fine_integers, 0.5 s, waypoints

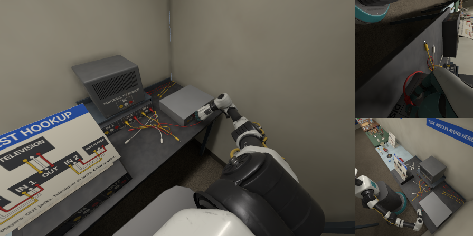R 440 -544 52, 65 -2 -76, -13 98 -14, 0, tips 15 37 124, 16 59 126, 7 45 63, -10 43 56, -22 42 52. Base. Head -38 45. Camera 66 -56 670, 54 -43 -73, -62 -79 1
43993,-54409,5157,-2274,24210,-1134,0,1502,3711,12381,1569,5856,12560,668,4459,6348,-1028,4282,5648,-2192,4180,5154,0,0,0,-6668,7897

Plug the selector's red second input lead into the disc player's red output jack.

44062,-54411,5123,-2270,24209,-1137,861,1505,3095,12383,1478,6460,12560,669,4268,6753,-1028,4282,5998,-2142,4080,5504,18,7,-1,-6662,7898
